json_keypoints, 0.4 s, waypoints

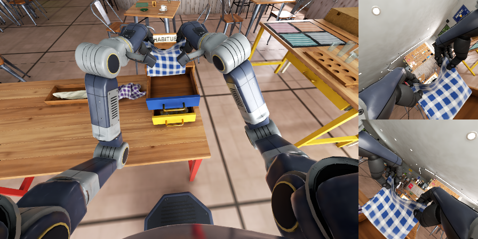R 606 -66 417, 63 23 -74, 70 26 67, 0, tips 16 44 122, 22 59 125, 5 58 126, -13 52 122, -27 54 109. L 607 52 417, 63 -23 -74, -70 26 -67, 1, tips 16 -44 122, 21 -59 125, 4 -60 124, -13 -56 121, -28 -58 109. Base. Head -6 54. Camera 107 -7 662, 58 -6 -81, -10 -100 0
{"right": {"points": [530.2, -93.7, 505.8, 598.7, -68.9, 409.9, 612.6, -63.7, 423.2], "thumb": [16.4, 44.0, 121.8], "index": [21.9, 59.1, 125.1], "middle": [4.7, 58.0, 125.9], "ring": [-12.8, 51.7, 121.7], "little": [-27.2, 53.7, 109.4]}, "left": {"points": [531.8, 79.6, 506.1, 600.0, 54.8, 410.0, 614.4, 49.5, 423.8], "thumb": [15.7, -44.4, 121.8], "index": [21.4, -59.5, 125.0], "middle": [3.7, -60.4, 124.3], "ring": [-12.9, -56.0, 121.5], "little": [-27.7, -58.4, 109.1]}, "base": [0.0, 0.0, 0.000], "head": [-0.098, 0.949]}

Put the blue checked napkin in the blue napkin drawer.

{"right": {"points": [605.1, -108.1, 494.6, 666.3, -85.8, 393.3, 681.2, -80.4, 405.5], "thumb": [18.5, 65.9, 110.7], "index": [19.9, 42.0, 119.1], "middle": [4.9, 47.3, 120.8], "little": [-27.3, 54.4, 109.4]}, "left": {"points": [604.8, 59.4, 494.8, 665.5, 36.8, 393.3, 680.4, 31.3, 405.4], "thumb": [16.0, -51.0, 119.2], "index": [20.9, -53.3, 123.0], "middle": [3.9, -59.1, 123.6], "ring": [-12.9, -56.6, 121.5], "little": [-27.6, -58.3, 109.1]}, "base": [-0.1, 0.2, 0.000]}
